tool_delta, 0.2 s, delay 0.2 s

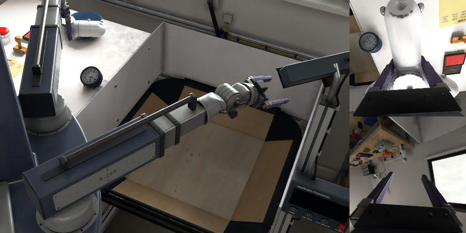R 359 901 1073, 74 34 57, -50 -28 82, 80. L -419 1059 1569, 0 100 0, -88 0 48, 65. Camera 1627, 3 69 72, 100 -4 0

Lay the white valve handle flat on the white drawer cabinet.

R500500500 L509505500500499498491
